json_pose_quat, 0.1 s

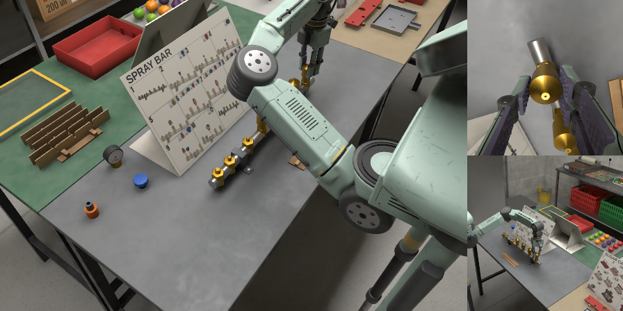R 580 -402 113, 0 0 -100, -94 34 0, 32. Base. Camera 191 548 830, 38 -55 -75, -82 -58 0
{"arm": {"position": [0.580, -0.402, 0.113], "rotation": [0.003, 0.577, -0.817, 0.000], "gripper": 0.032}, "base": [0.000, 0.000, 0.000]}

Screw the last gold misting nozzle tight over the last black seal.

{"arm": {"position": [0.581, -0.403, 0.108], "gripper": 0.024}}
